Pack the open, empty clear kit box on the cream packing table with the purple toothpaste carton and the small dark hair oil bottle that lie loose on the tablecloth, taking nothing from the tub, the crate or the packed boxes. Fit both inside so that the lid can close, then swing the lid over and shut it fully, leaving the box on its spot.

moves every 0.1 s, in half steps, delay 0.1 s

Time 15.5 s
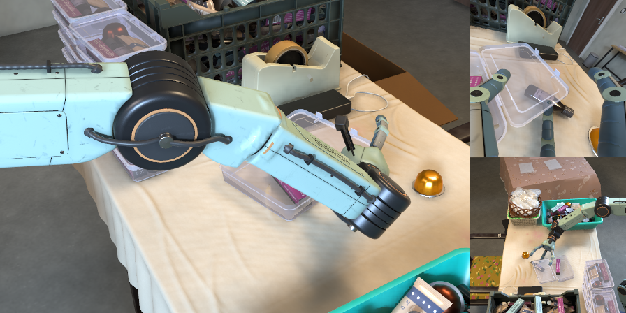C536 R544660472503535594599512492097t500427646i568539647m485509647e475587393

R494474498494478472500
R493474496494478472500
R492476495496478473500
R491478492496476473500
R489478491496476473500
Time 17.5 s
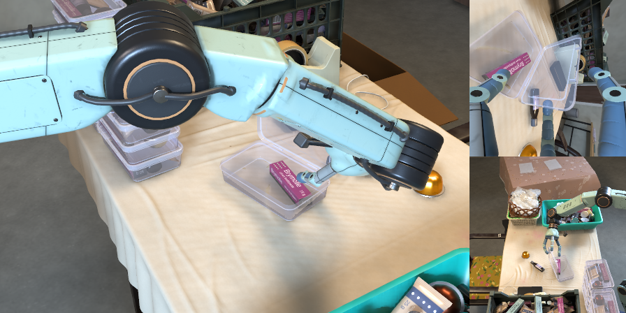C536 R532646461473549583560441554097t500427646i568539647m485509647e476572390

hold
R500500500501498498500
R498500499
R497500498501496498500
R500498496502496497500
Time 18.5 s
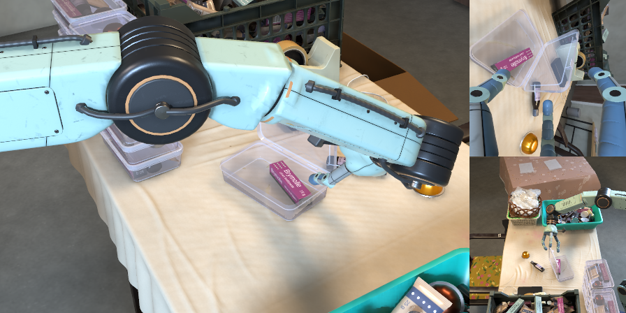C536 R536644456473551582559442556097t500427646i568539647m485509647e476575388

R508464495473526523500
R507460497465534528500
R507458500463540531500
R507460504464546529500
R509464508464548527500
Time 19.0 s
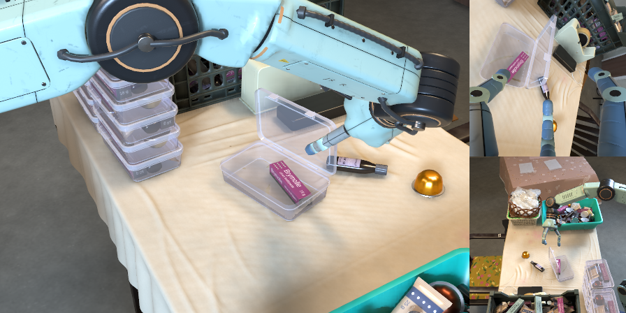C536 R539633455482568571587477544097t500427646i568539647m485509647e474558389

R509468513465550525500
R508472517468552524500
R508478522470554521500
R508482524471556519500
R507488530472560518500
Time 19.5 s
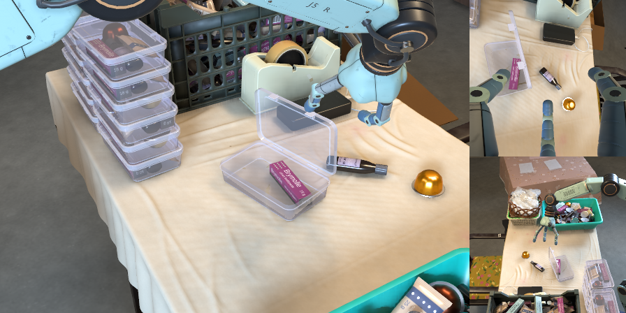C536 R542626458495584554600506500097t500427646i568539647m485509647e469545395

R508492536474560514500
R507496540476562511500
R508502543478564508500
R509506541482564505500
R508510536484564502500
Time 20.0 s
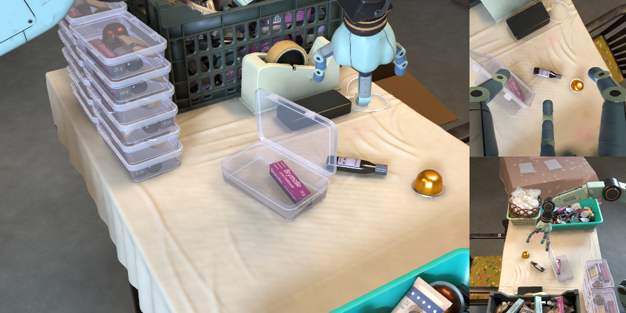C536 R545625468510594533582511444097t500427646i568539647m485509647e464544406

R505516529486564500500
R503520525488566497500
R502526518488566492500
R501530513489566491500
R498536506493564488500
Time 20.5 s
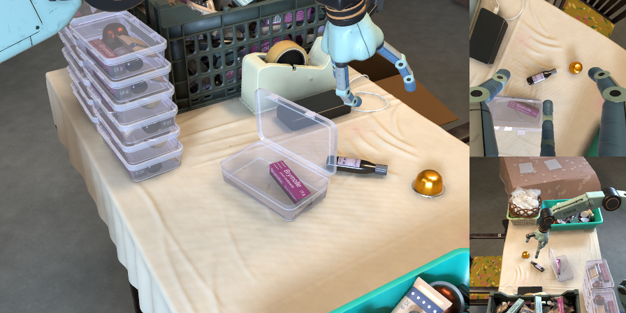C536 R546631474526596511535501406097t500427646i568539647m485509647e461552417

R497542501495562485500
R497540501496558483500
R497540501499552483500
R498546499500538486500
R498550499499524490500
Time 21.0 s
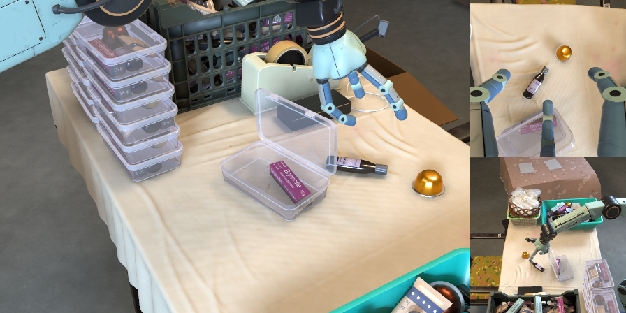C536 R546641474539592491482498402097t500427646i568539647m485509647e458559425

R500548500499512494500
R500540500
R500524500
hold
hold
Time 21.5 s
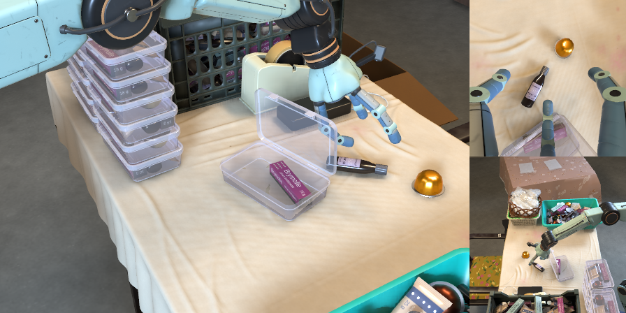C536 R546651474541590488474498403097t500427646i568539647m485509647e458568428

hold
Rt500516502i492496502m504498500
Ri485492504
Rt500514501i485492504m503498500
Rt500509499i485492503
Ri485491502
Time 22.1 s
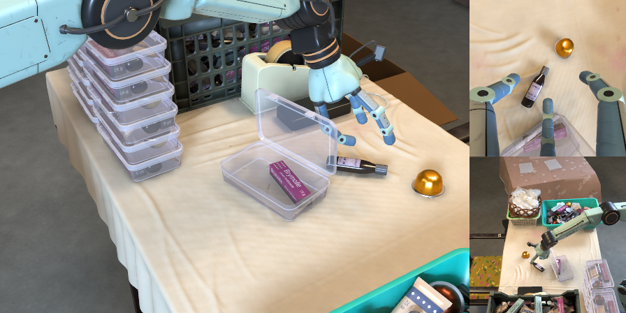C536 R546651474541590488475498403074t500443648i555532650m488507647e458568428

Rt500504499i486491501
Ri486491500
Ri486492499
Ri486492498
Ri487493498
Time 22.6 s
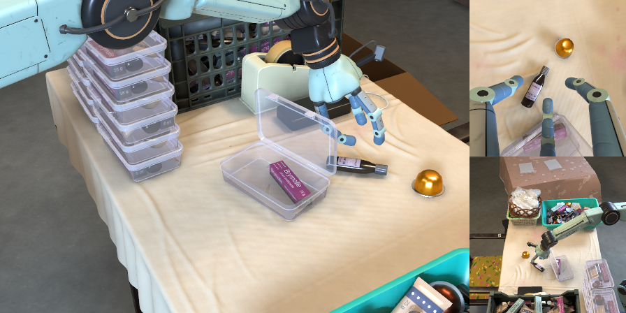C536 R546651474541590488475498403054t500448647i534519651m488507647e458568428

Ri488493498
Ri489494498
R500504500i495497499
R500520496500502500500i495497499
R502538494i496498499
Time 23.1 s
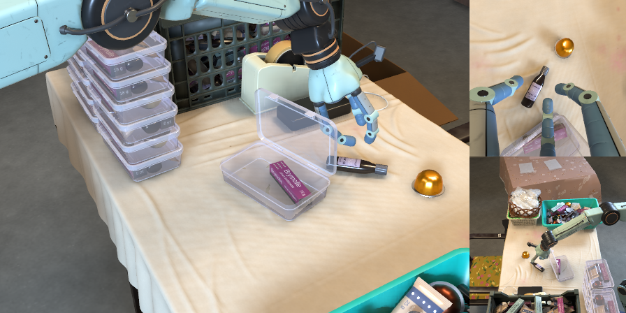C536 R546652474541590488474498403043t500448647i519511648m488507647e458568428

R502548494500502500500i496498499
R502550494500502500500i496498499
R500548496i496498499
R501544498i496498499
R502536501
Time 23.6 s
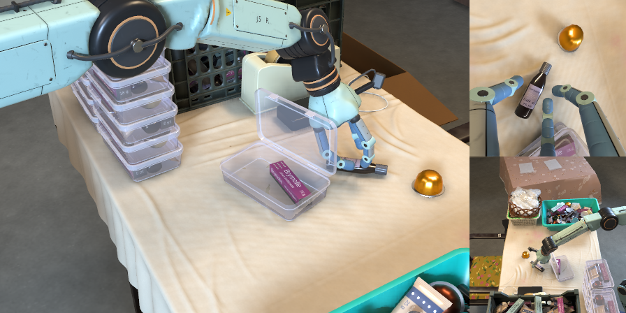C536 R546664472540591487473498404039t500448647i514508647m488507647e458578428

R501528503
R501514503
R500504500
hold
R500500500
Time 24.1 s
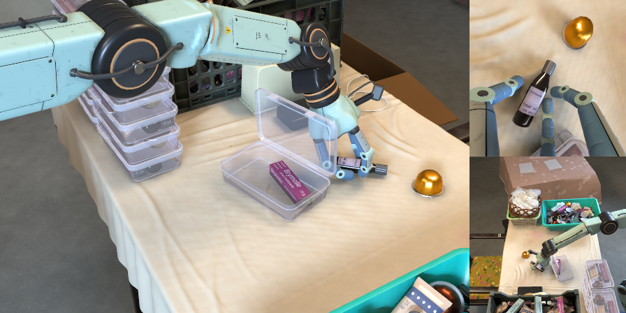C536 R546669472540591487473498404037t500448647i512507647m489506646e458585428

Rt500509500
Rt500508500m499501501
Rt500508500
Rt500507500m498501501
Rt500506500m498501501
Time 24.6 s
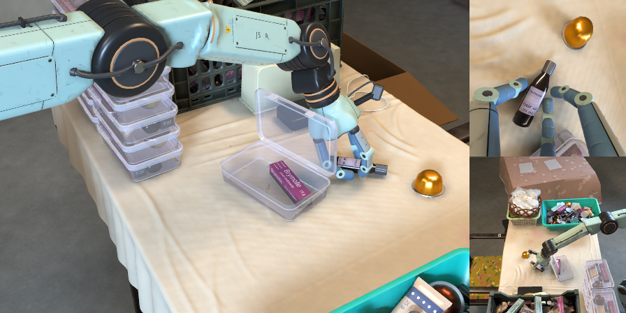C536 R546669472540590487473498404032t500455647i512507647m489507647e458585428

Rt500506500
Rt500506500
Rt500506500m497501501
Rt500506500
Rt500506500i500499500
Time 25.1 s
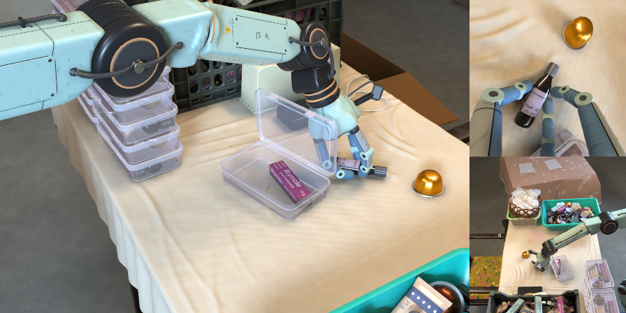C536 R546669472540590487473498404026t500464647i512507647m488507647e458585428

Ri501498500m497500501
Ri501497499m498499500
Ri501495499m498498500
R500498500m498497500
R502482501i500495499
R503462502
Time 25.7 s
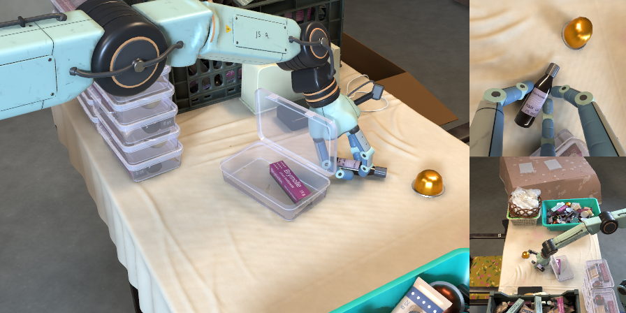C536 R546668472540591487473498404027t500465648i513506646m487507647e458584428

R502448504
R504440505
R503430502500492504500
R503418502497484508500
R504410500496470509500
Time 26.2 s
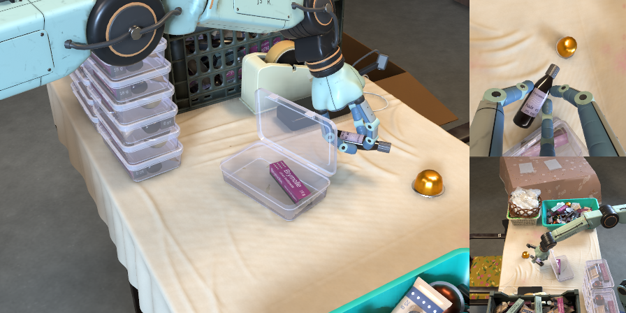C536 R547655473540591488475498403027t500465648i513506646m486507647e458573428

R500418500497460512500
R498422499497456515500
R496428500497454515500
R486438496497454512500
R477448492498454511500
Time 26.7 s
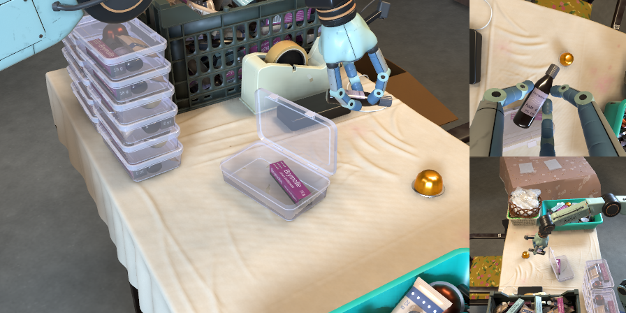C536 R547633474532595498512494401027t500465648i513506646m486507647e459557423

R463458491501454510500
R451468487502454508500
R438478486502452508500
R430486483503452507500
R425494483504454505500
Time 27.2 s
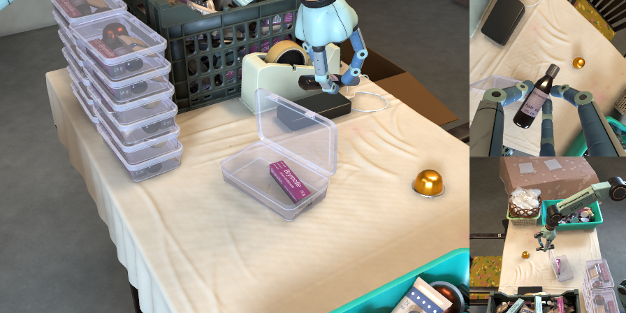C536 R533622471522597511558496418027t500465648i513506646m486507647e455535415

R421498482504454505500
R418500483504452505500
R420502484505452503500
R424510485506452502500
R433516485507454500500
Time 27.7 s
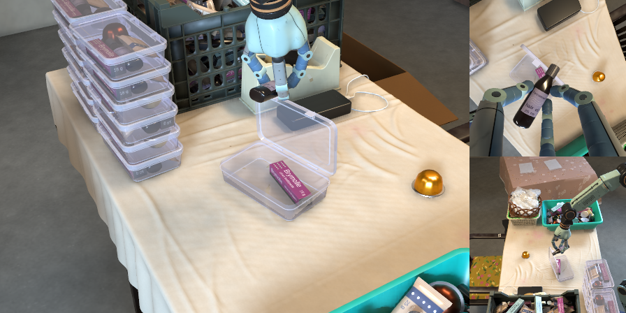C536 R514622467514597522585500448027t500465648i513506646m486507647e446517406

R447526490510454499500
R463534495510452499500
R479546499511452498500
R493556503512454496500
R502566504512456493500
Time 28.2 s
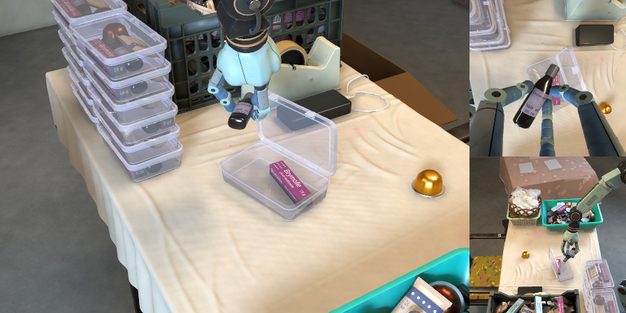C536 R500631465502594535600500493027t500465648i513506646m486507647e446515403

R508570505512460493500
R512568510509472494500
R515562514507484497500
R513550513
R511538509501498498500
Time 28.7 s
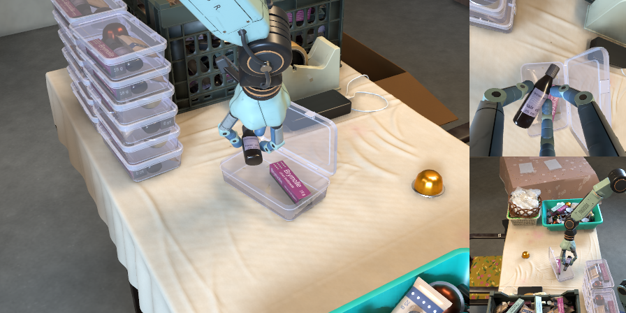C536 R503649468496591542598495520027t500465648i513506646m486507647e456528406

R506520506
hold
hold
hold
R502512511503502492500
R505526522505506484500
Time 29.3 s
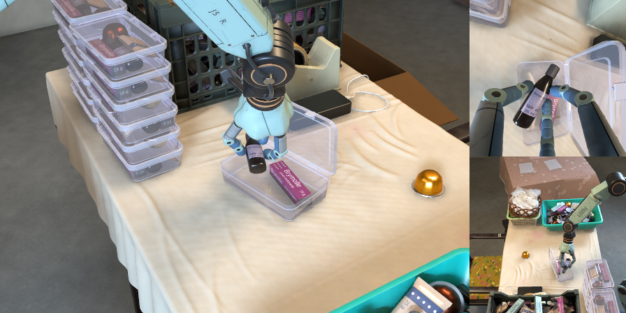C536 R504653469496591542598495520027t500465648i513506646m486507647e458533408

R504536519504506486500
R502540508503504492500
R502540504
R502538501501500498500
R500532500
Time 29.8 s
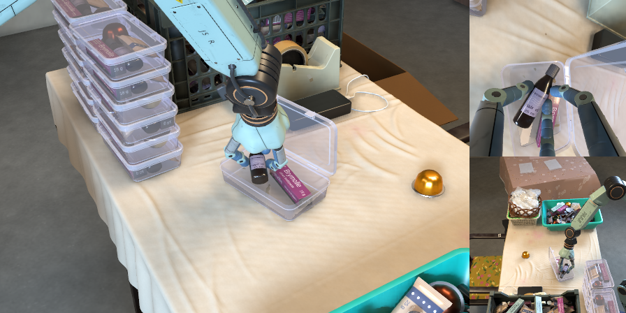C536 R505661473506589545598485516027t500465648i513506646m486507647e459538411

R498524499i499502500m503500499
R500512500i497503500
Ri496503500m499500500
Ri495502500
Ri497499500m497499501
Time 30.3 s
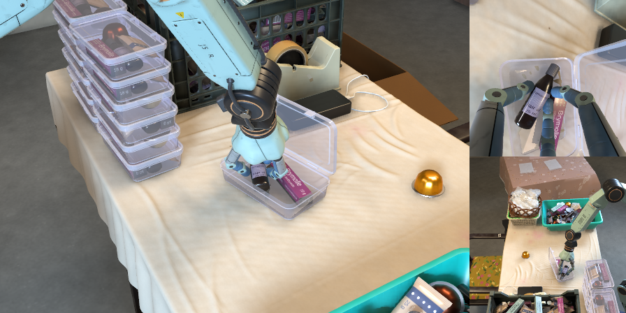C536 R505666473507589545597484516025t500466648i511509647m488508647e460541412

Rt500494500i499502500m500500499
Ri502503500
Rm500501500
Rt500494500m500500501
Ri502502500m499501501
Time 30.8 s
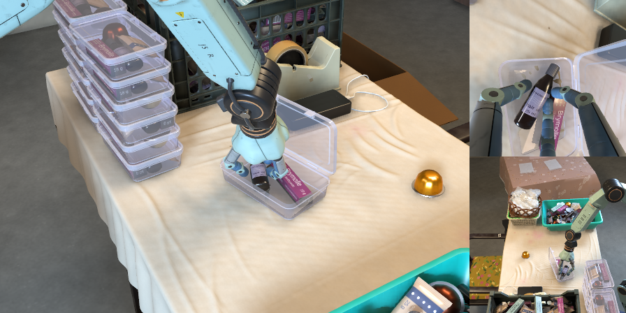C536 R505666473507589545597484516028t500462648i512509647m488507646e460541412

Rt500494500i502501500
Rt500494499i502499499
Ri500499500m499501500
Ri499499500
Rt500496501
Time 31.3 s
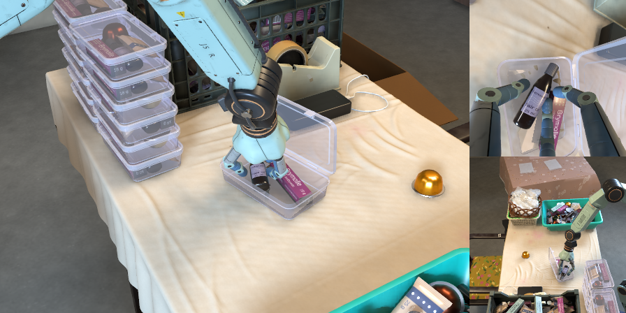C536 R506666473507589545598484515032t500459647i514510646m489506646e460541412

hold
Rt500500502m499502501
Rm499501500
Rt500501501
R499498502t500501500
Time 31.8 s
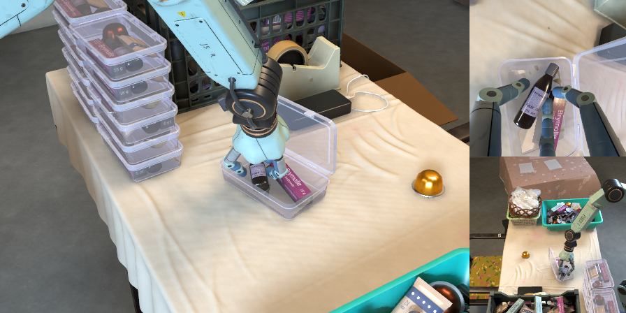C536 R506666473507589545598485516031t500459648i513510647m489506646e460541412

R499488502
R499474502t500499499
R498462499
R494454494t500500499i501499500
R491444492498498499500
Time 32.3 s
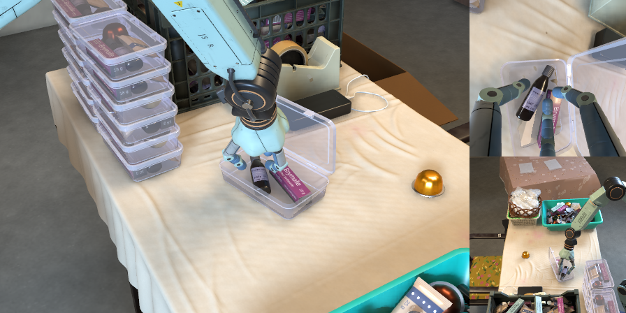C536 R505661473506589545597485516032t500459648i513510647m488507646e459537411

R489430491494494491500t500501499
R489420491488488482500i501499500
R488416492481486478500
R492418495479484477500i501500500
R498420499477482476500t500501500
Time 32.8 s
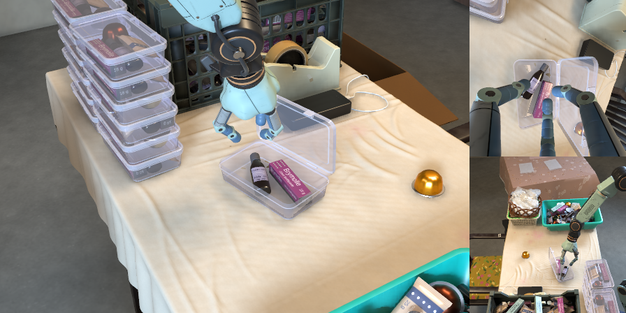C536 R503644471512591540595477523031t500460647i514509647m488507646e449521407

R508430503476482478500
R522444510475482477500
R535460516475482477500
R549476524475484479500
R557490530477486480500
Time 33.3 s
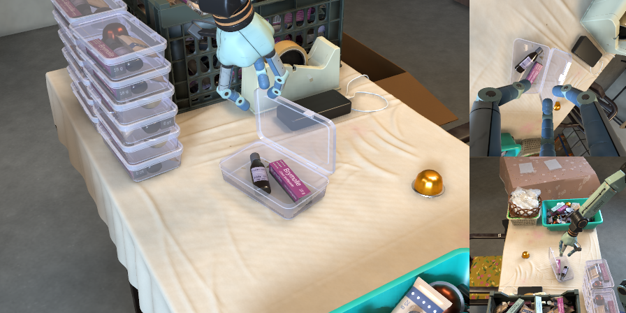C536 R506626471527593524582465544031t500461647i515509647m488507646e441513409

R555500529479486481500
R546506525481488485500
R532514521486490489500
R521518516489492491500
R510512507
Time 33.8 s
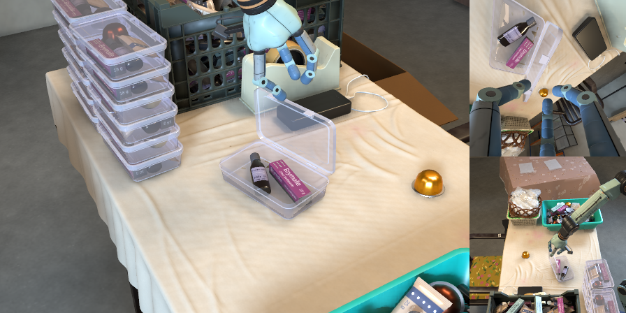C536 R520625478540591509569464563031t500461647i515509647m488507646e444523417

hold
R500500500
hold
Rt500489500m497502501
Rt500485500
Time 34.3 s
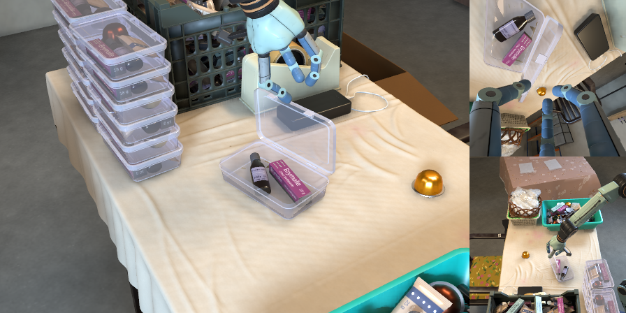C536 R521626479542591508567464565031t500461647i515509647m488507646e445525419

hold
Rm499501500
hold
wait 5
R498524499
R494548498
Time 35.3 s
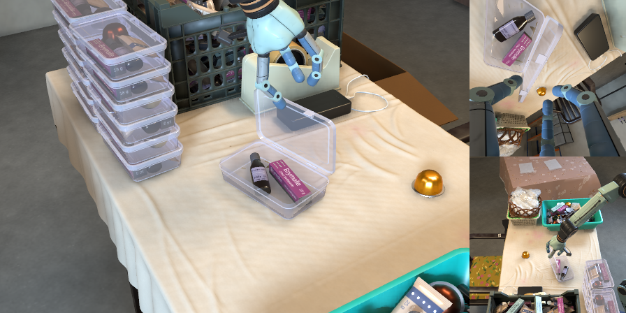C536 R521626479542591508567463564043t500446647i515509647m485509646e445525419

R485550493
R479540484
R468530472
R458532461
R459544460
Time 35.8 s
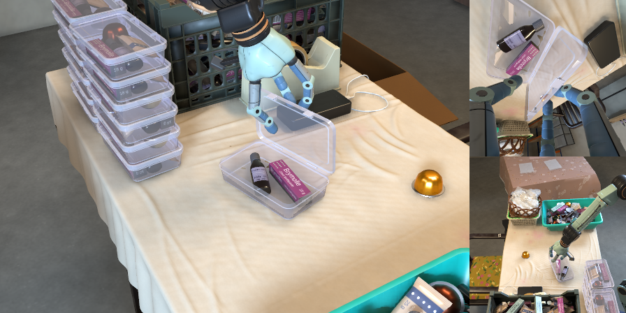C536 R517637475542591508567463565043t500446647i515509647m485509646e445526419

R467556467
R473560475
R478552479
R475538477
R471526474
